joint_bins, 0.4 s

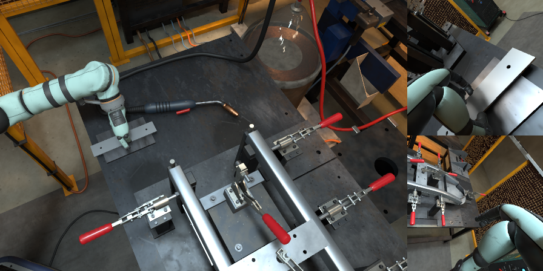R joints 163 36 -88 72 -105 117 -149, 401 61 529, 0 0 -100, 100 0 0, 81, tips 13 -10 103, 18 89 104, 3 89 105. L joints -13 51 45 83 127 -110 -45, 284 604 -6, 5 2 -100, -69 72 -2, 20, tips 13 -16 91, 14 -61 91, 6 -37 53. Torso joints 180. Camera 598 265 790, -11 47 -88, 95 30 4

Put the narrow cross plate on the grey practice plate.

128 128 128 128 128 128 128 255 128 128 128 128 128 128 128 128 128 129 129 128 127 128 128 128 16 128 128 128 128 128 128 128 128 128 128
